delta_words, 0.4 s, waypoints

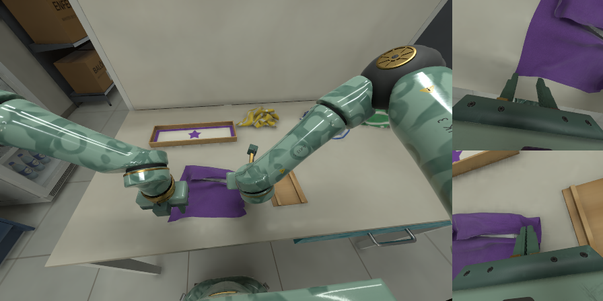R 51 471 282, -6 84 54, 100 2 8, 2. L -151 451 165, 0 100 0, 100 1 10, 38. Base. Head -6 49. Camera 1307, 0 75 66, 100 0 0

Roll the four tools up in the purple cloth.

R right 6 up 4 near 12 tipaway 0 open 36 L right 0 B500500500 E504500
